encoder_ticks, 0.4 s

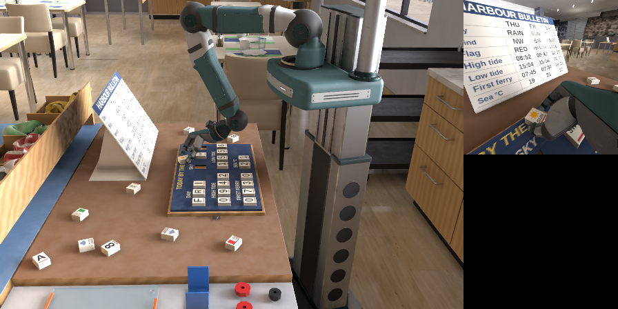R joints 32 82 128 -82 54, 401 -167 837, 61 20 -77, 31 -95 0, 15, tips 15 26 125, 15 67 126, 6 44 68. Torso joints 820. Base. Camera 635 1239 1540, -25 -86 -44, -96 27 2
2408,2980,3501,1118,2661,15,15,26,125,15,67,126,6,44,68,820,0,0,2048

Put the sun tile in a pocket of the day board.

2408,2967,3513,1119,2662,20,15,21,125,15,72,126,6,44,67,820,0,0,2048
